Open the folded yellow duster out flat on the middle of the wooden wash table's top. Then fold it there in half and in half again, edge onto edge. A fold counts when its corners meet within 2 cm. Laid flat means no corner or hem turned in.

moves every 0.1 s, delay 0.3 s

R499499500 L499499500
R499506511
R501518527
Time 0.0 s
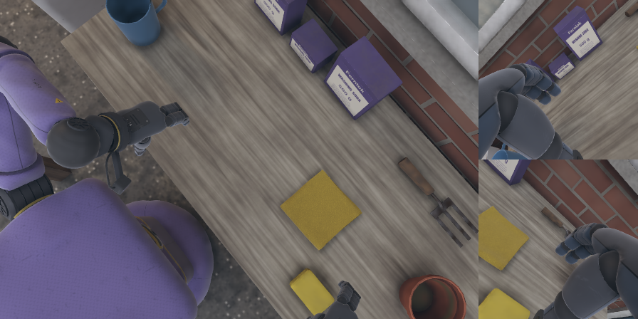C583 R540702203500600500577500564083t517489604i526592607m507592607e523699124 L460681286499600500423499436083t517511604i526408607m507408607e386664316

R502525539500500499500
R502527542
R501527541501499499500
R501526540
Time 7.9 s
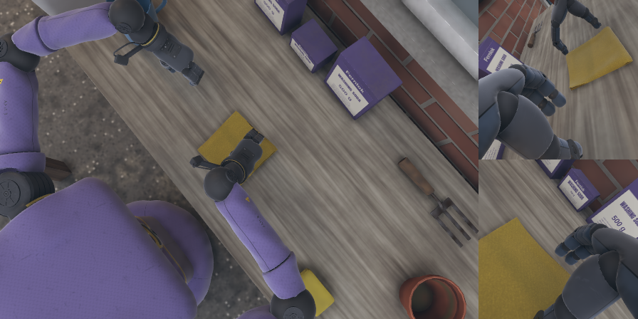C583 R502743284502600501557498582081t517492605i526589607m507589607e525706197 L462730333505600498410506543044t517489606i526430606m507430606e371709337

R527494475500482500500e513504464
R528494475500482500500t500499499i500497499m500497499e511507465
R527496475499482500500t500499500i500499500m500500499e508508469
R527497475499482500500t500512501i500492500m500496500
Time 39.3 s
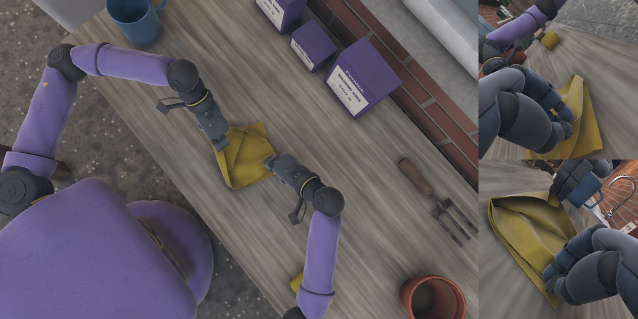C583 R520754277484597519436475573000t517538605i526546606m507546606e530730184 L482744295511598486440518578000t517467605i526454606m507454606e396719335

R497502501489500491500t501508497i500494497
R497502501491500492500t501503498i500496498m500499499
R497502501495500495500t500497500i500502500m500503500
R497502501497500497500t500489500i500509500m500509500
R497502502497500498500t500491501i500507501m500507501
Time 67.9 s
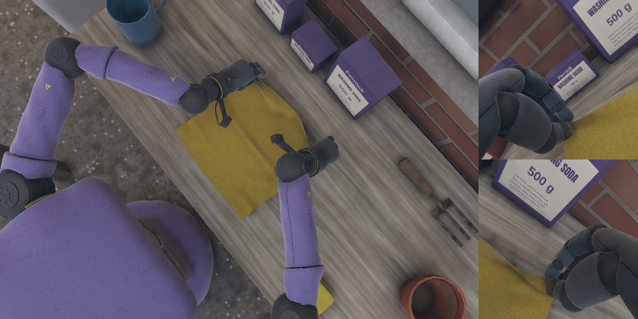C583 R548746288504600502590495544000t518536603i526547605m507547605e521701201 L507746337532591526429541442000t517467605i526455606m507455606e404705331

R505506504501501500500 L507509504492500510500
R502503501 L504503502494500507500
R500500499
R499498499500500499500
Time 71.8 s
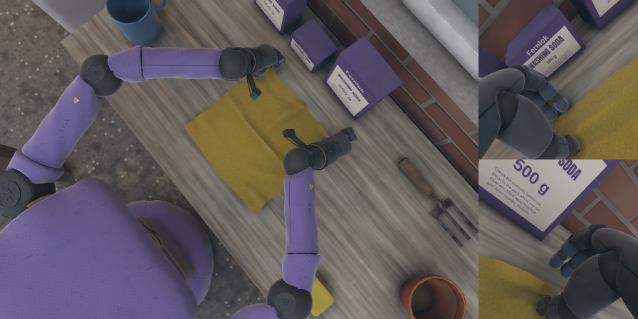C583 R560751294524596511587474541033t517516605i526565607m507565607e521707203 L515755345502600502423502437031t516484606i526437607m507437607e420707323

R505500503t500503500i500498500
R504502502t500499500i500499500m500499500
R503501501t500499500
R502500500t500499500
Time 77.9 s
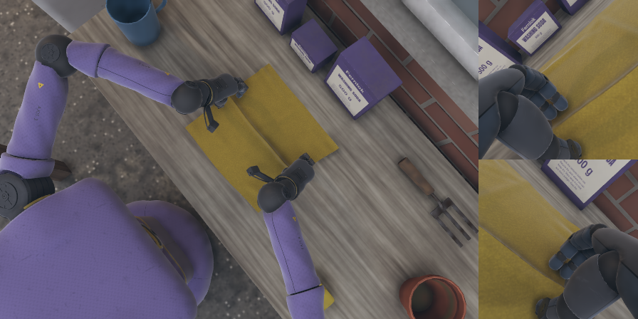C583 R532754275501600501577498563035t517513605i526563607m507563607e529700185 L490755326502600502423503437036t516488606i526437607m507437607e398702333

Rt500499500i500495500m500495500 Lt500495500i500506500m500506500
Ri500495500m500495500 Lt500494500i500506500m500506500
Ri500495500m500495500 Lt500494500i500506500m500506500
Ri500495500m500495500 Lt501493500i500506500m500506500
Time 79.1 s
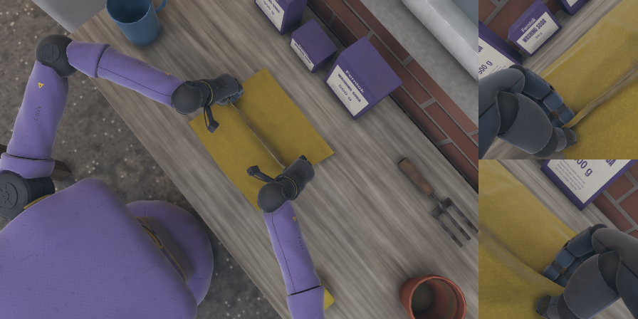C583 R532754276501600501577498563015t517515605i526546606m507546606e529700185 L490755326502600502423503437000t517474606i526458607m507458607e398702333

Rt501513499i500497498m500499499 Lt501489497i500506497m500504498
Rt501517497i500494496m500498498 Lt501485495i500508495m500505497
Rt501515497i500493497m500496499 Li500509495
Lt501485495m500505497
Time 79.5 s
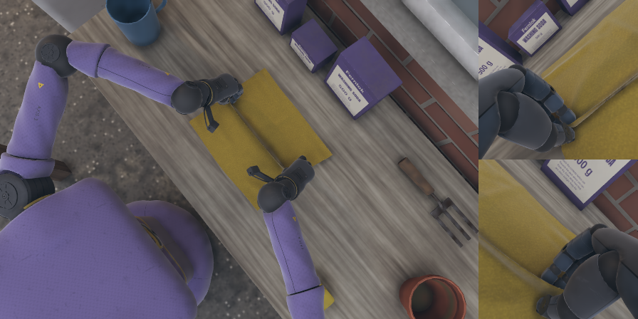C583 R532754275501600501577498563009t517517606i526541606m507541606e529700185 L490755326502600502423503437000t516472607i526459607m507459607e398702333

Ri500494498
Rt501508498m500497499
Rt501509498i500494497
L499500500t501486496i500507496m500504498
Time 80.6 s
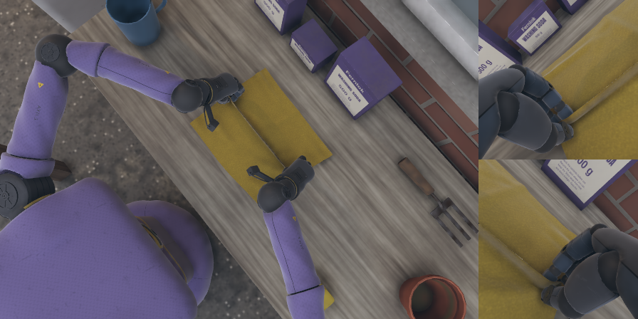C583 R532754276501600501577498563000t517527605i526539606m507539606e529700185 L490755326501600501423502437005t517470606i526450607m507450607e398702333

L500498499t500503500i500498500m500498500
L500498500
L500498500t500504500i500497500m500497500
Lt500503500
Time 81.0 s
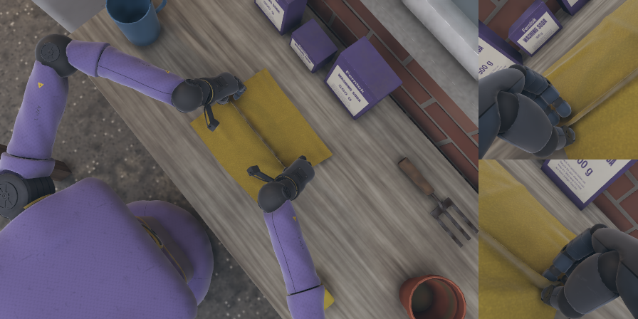C583 R532754276501600501577498563000t517527605i526539606m507539606e529700185 L490754326501600501423502437013t517474606i526445607m507445607e398702333

L500498499499500501500t500504500i500496500m500496500
Le504496498
L500499499t500505500i500495500m500495500
hold
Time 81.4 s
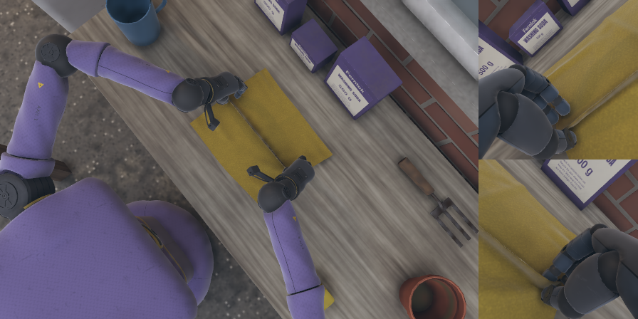C583 R532754276501600501577498563000t517527605i526539606m507539606e529700185 L490754326501600500423501437020t516478606i526442607m507442607e399702332

Lt500506500i500494500m500494500
hold
L500499500
hold
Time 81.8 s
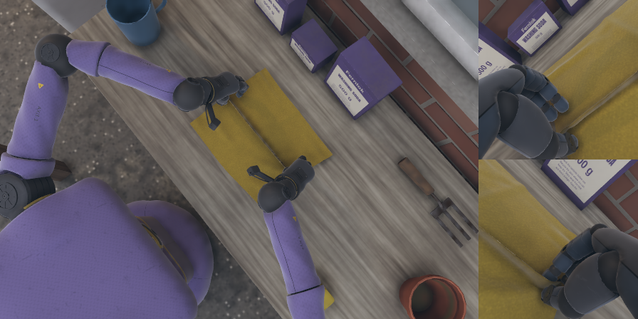C583 R532755276501600501577499563000t517527605i526539606m507539606e529700185 L491754326500600500423500437030t516482606i526437607m507437607e399700332

hold
hold
Lt501503500i500497500m500497500
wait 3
Lt500501500
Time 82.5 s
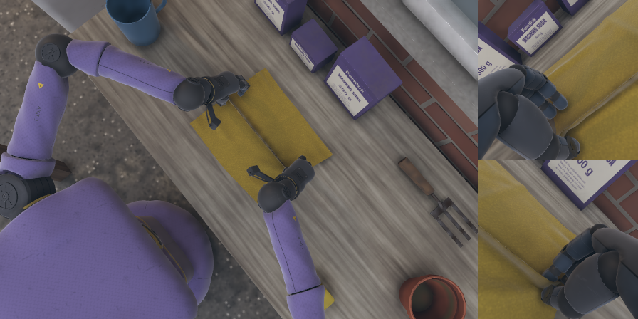C583 R532755276501600501577498563000t517527605i526539606m507539606e529700185 L491754327500600500423500437038t517486606i526433607m507433607e399700332

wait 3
Lt500499500i500501500m500501500
Lt500495499i500503499m500502499
Lt500495500i500505500m500505500
Lt500495500i500505500m500505500
L499499499t500496500i500505500m500505500
Lt500496500i500504500m500504500
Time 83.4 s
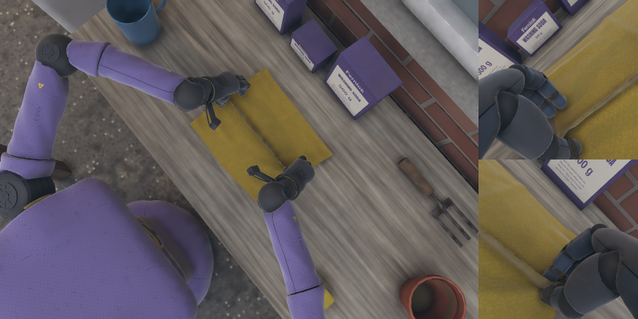C583 R532755276501600501577498563000t517527605i526539606m507539606e529700185 L491754327500600500423500437036t517485605i526433606m507433606e399700332

Lt500498500m500501500
L499500499t500494499i500505499m500502499
L499503499t500499500i500502500m500501500
L499505499t500495499i500504499m500503499
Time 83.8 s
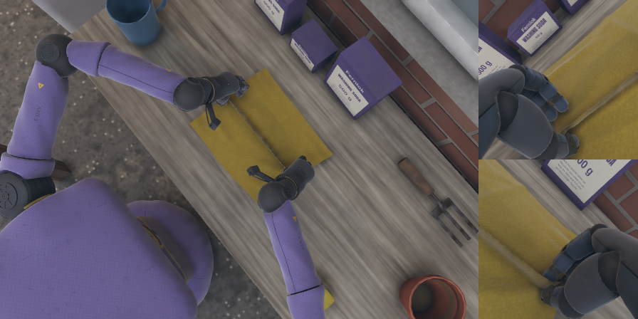C583 R532755276501600501577498563000t517527605i526539606m507539606e529700185 L491754327500600500423500437027t517481606i526439607m507439607e399700332

Lt500502500i500500501m500500501
Li500499500
Lt499503501m500498501
hold
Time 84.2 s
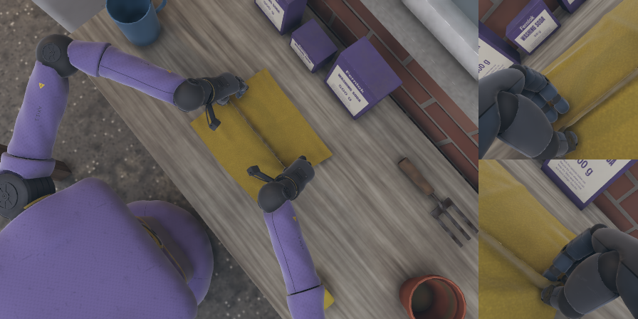C583 R532755276501600501577498563000t517527605i526539606m507539606e529701185 L491755326501600500423501437022t517479605i526441606m507441606e399701332

Lt500497501i500505500m500504500
Lt500496500i500505500
Lt500495500m500505500
L500502500500500501500t500495500i500505500m500505500
Lt500495500i500505500m500505500
L499501499t500495500i500505500m500505500
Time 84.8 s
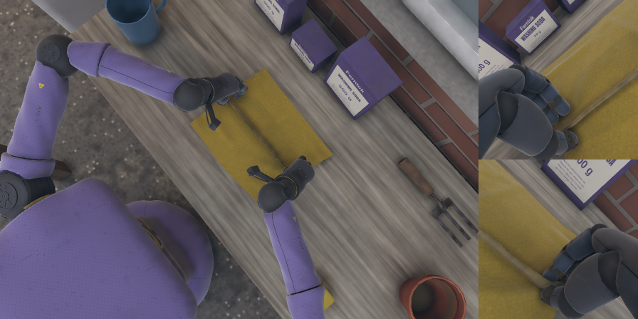C583 R532755276501600501577498563000t517527605i526539606m507539606e529701185 L491755326500600500423500437017t517477606i526444606m507444606e399701332

Lt500494500i500505500m500505500
Lt500494500i500505500m500505500
Lt500494500i500505500m500505500
Lt500493499i500505500m500505500
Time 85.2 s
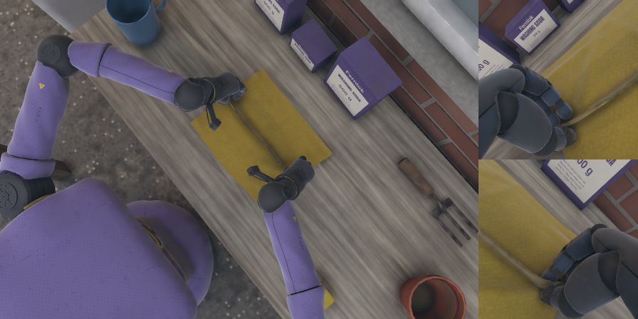C583 R532755276501600501577498563000t517527605i526539606m507539606e529701185 L491755326500600500423500437007t517473606i526450606m507450606e399701332

Lt500493499i500505500m500505500
Lt500493499i500505500m500505500
Lt500495499i500502499m500502499
Lt501489497i500506497m500504498
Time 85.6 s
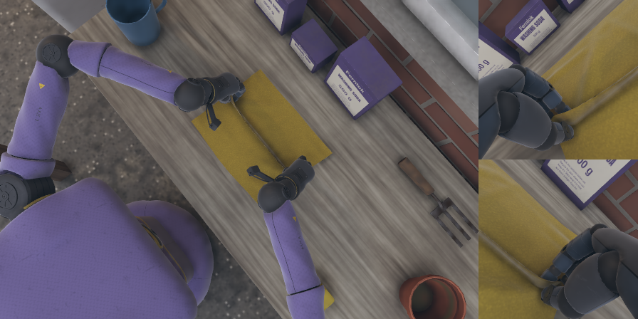C583 R532755276501600501577498563000t517527605i526539606m507539606e529701185 L491755326500600500423500437000t517469606i526455607m507455607e399701332

Lt501484495i500509495m500506497
Lt501484494
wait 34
Lt501485495
hold
hold
hold
hold
hold
hold
hold
hold
hold
hold
hold
hold
hold
hold
hold
hold
hold
R501495500m500497499 L499497500
R502490501i500494497 L500491501500500500500
R503483502t501509498 L501483502
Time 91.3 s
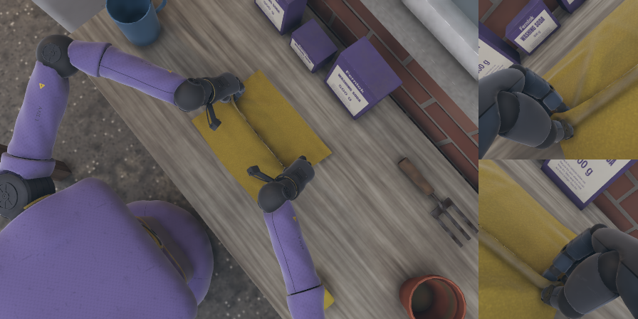C583 R532755276501600501577498563000t517527605i526539606m507539606e529701185 L491755326500600500423500437000t517468606i526456607m507456607e399701332

R504477502 L502477502500500499500
R505472504501500499500e495487503 L504471503501500498500
R507468505e494486505 L505468504
R508467506501500499500 L506467505502500499500t501486496
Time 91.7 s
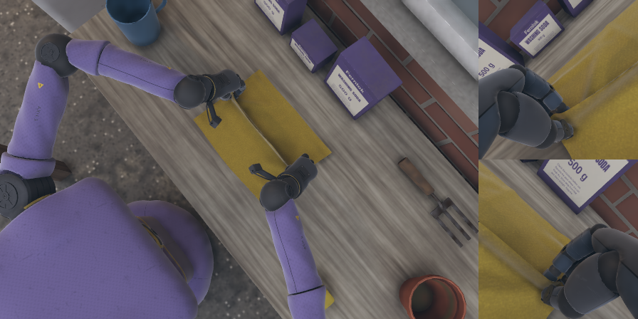C583 R534748277501600501577498563000t517526605i526539606m507539606e528698185 L491749327500600500423500437000t517468606i526456607m507456607e399699332

R509468507 L508468506502500498500
R511470509501500499500 L510470508502500498500t501486495
R512471510502500498500 L511471510502500498500
R514473511502500498500 L514473511502500498500
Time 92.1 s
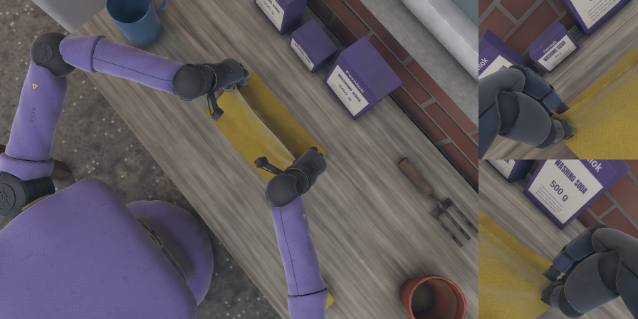C583 R537735280502600502577497563000t517526605i526539606m507539606e526693187 L495736330503600502423504437000t517467607i526455607m507455607e400694330

R516474513502500497500 L516474513502500498500e516493491
R519475515502500497500 L518475515502500497500e517493490
R518477514502500497500 L518477515502500497500
R511486508502500498500 L512486509
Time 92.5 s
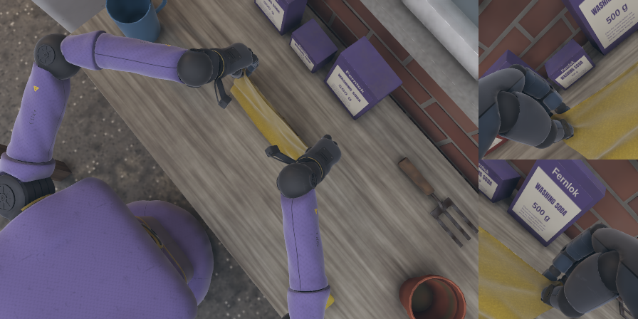C583 R544724285505600504577493563000t517526605i526539606m507539606e523690192 L501724335505600505423507437000t517468606i526456607m507456607e405691327

L503494502501500499500
L499498499
R499499499
hold
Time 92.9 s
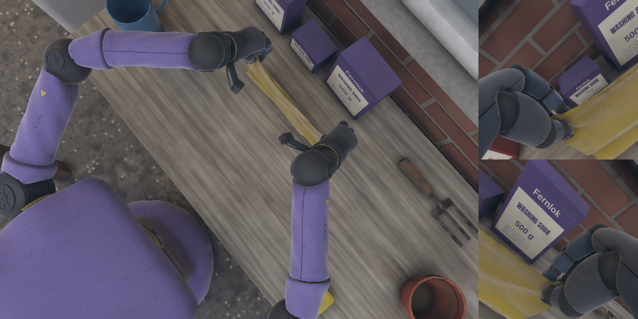C583 R549718289508599507577490563000t517526605i526539606m507539606e520689196 L507718340508599506423510437000t517468606i526456607m507456607e409689324

hold
hold
hold
hold
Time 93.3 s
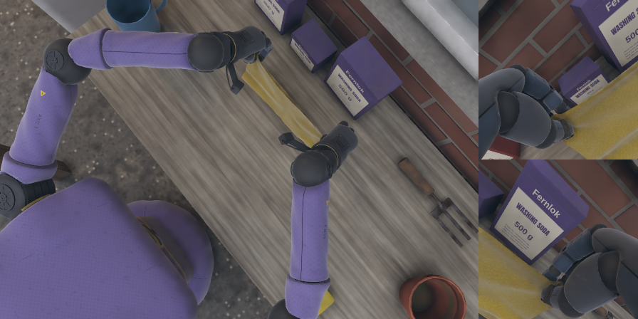C583 R549718289508599507577490563000t517526605i526539606m507539606e520689196 L507718340508599507423511437000t517468606i526456607m507456607e409689324

hold
hold
hold
hold
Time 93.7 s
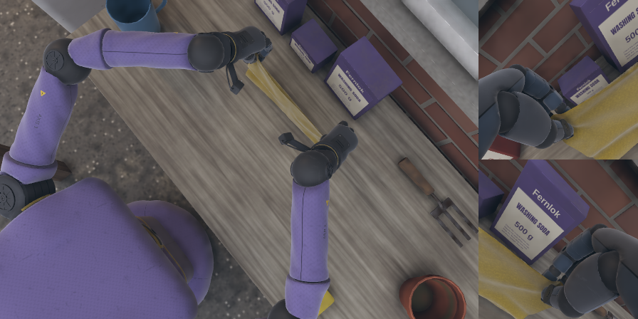C583 R549718289508599507577489563000t517526605i526539606m507539606e520689196 L506718340508599507423511437000t517468606i526456607m507456607e409689324

hold
hold
hold
hold
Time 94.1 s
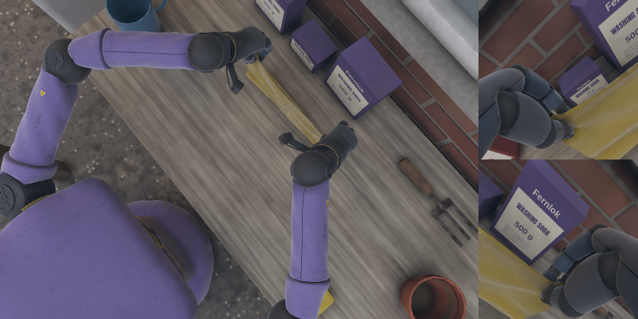C583 R549718289508599507577489563000t517526605i526539606m507539606e520689196 L506718340508599507423511437000t517468606i526456607m507456607e409689324

hold
hold
hold
hold
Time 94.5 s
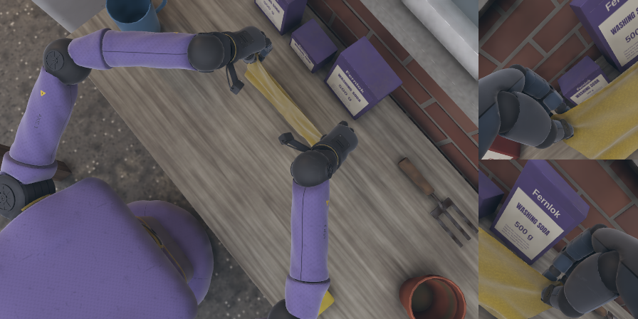C583 R549718289508599507577489563000t517526605i526539606m507539606e520689196 L506718340508599507423511437000t517468606i526456607m507456607e409689324

hold
hold
hold
hold
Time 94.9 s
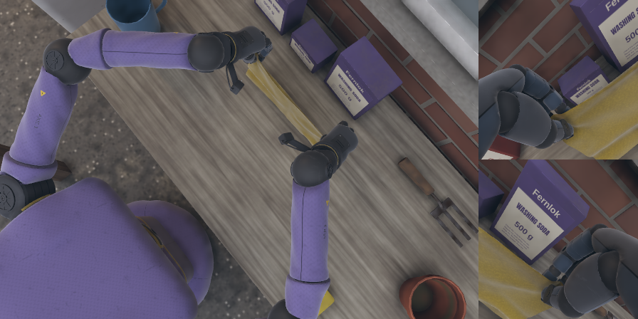C583 R549718289508599507577489563000t517526605i526539606m507539606e520689196 L506718340508599507423511437000t517468606i526456607m507456607e409689324

hold
hold
hold
hold
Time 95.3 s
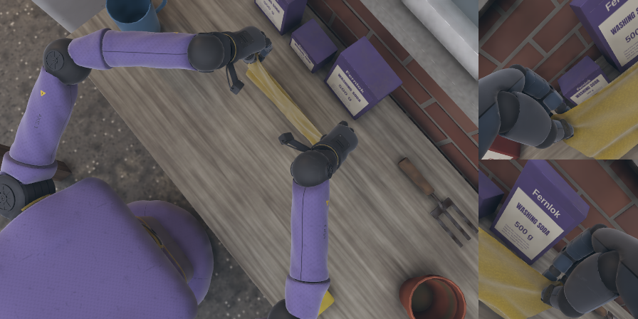C583 R549718289508599507577489563000t517526605i526539606m507539606e520689196 L506718340508599507423511437000t517468606i526456607m507456607e409689324

hold
hold
hold
hold
hold
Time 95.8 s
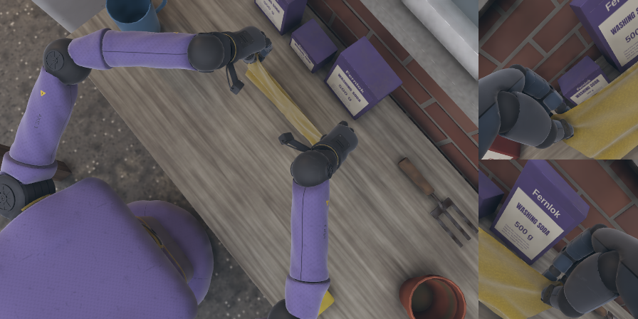C583 R549718289508599507577489563000t517526605i526539606m507539606e520689196 L506718340508599507423511437000t517468606i526456607m507456607e409689324

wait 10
R497506497 L497506497
R493512494 L493514494
R487513488e507502489 L487515489
R481511484e507499486 L481511484
R478510481e507498482 L477509481
R476511479 L476511480
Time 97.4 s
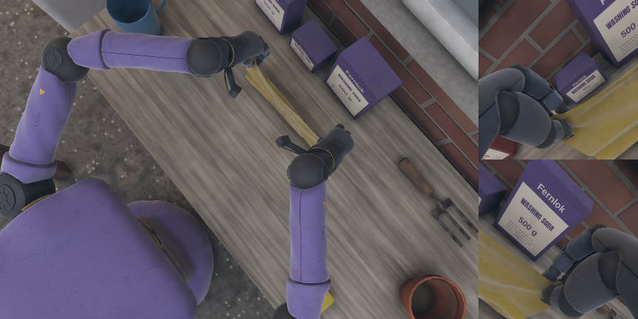C583 R547722287508599507577489563000t517526605i526539606m507539606e522690193 L504723338508599507423511437000t517468606i526456607m507456607e406691326

R476515479500500499500 L476515480500500500500
R476518479501500499500 L475517479501500499500e482503507
R476521480502500498500 L475521479502500498500e484504506
R477523480502500498500 L477523480502500498500
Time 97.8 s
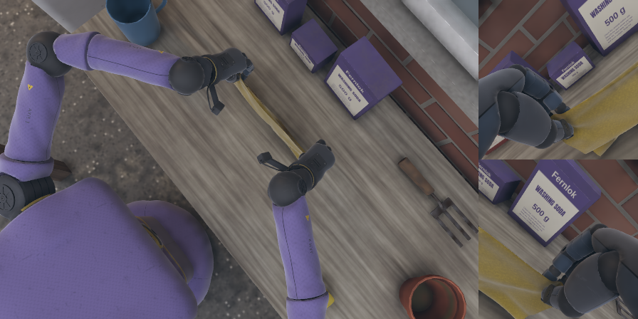C583 R537728279509599507577488563000t517526605i526539606m507539606e525689185 L494729329509599507423511437000t517468606i526456607m507456607e398692330

R478526481502500497500 L478526482502500497500
R479526483502500497500 L479526483502500496500
R480524484503500496500e504508496 L480524484503500496500
R482521484503500496500e503508498 L482522485504500496500
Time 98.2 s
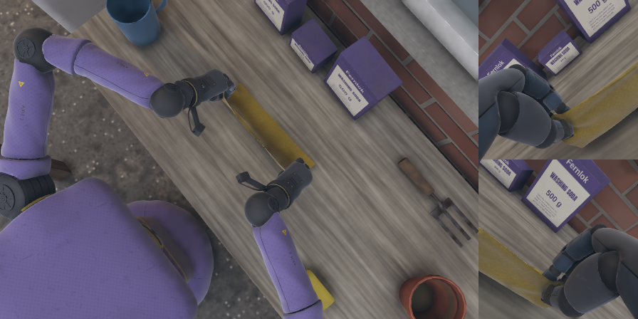C583 R527739271513599510576483562000t517526605i526539606m507539606e528692179 L484739321513599510424517437000t517468606i526456607m507456607e390695333

R484518486503500496500e502508501 L484518486503501497500
R487515489503500497500e502507501 L487515488502500497500
R490511491502500498500 L490510491502500497500
R493507493501500498500 L492507494
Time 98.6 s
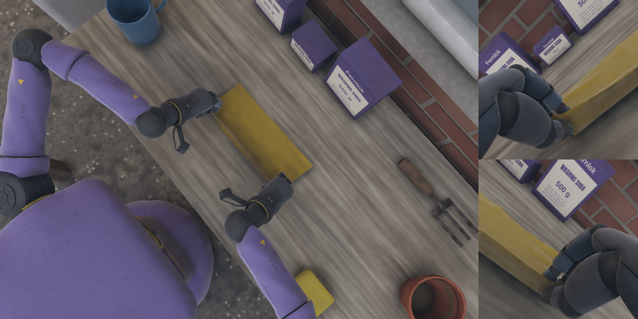C583 R519749265519597515575476561000t517526605i526539606m507539606e529695178 L476750315519597515425524439000t517468606i526456607m507456607e387700335

R496503496 L496504497501500500500
hold
hold
L499498499
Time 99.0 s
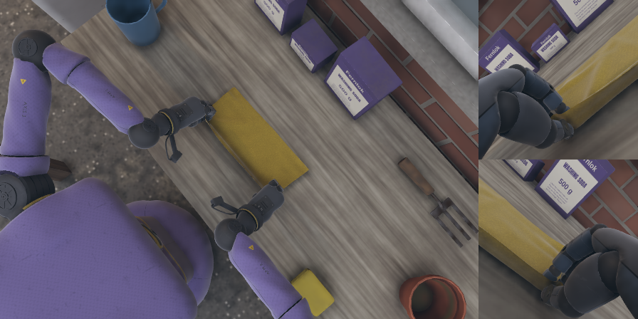C583 R516752262521596517574473561000t517526605i526539606m507539606e530697178 L473753313521596517426527439000t517468606i526456607m507456607e386702335

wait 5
R499499499501500500500
hold
hold
hold
hold
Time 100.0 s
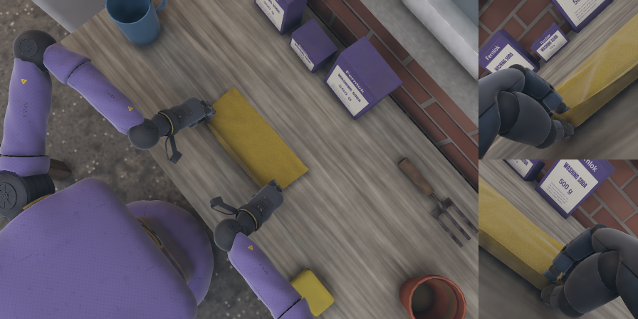C583 R516752262521596518575472561000t517526605i526539606m507539606e530697178 L473753313521596517425527439000t517468606i526456607m507456607e386702335

hold
hold
hold
hold
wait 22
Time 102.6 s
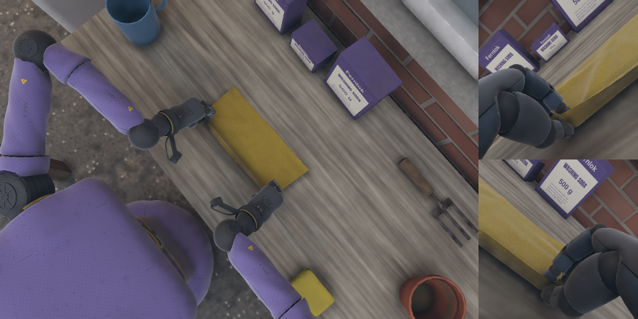C583 R516752262521596518575472561000t517526605i526539606m507539606e530697178 L473753313521596517425527439000t517468606i526456607m507456607e386702335

hold
R499499499499500500500
R499499498499500501500t500508498i500497498m500500499 L499499499499500501500t500488496i500506497m500504498
R498498498499500502500t500506499i500504500m500506500 L498499498t500496498i500500498m500498499
R498498498498500502500t500502500i500512501m500512501 L498498498499500502500t500501499i500495499m500495499
R498498498498500502500t500499500i500514500m500513500 L498498498498500502500t500506499i500491499m500491499
R497499497i500512500m500511500 L498498498498500502500t499505500i500493500m500493500
R496499496499500502500t499495500i500508500m500508500 L497499497498500502500t499508500i500492500m500492500
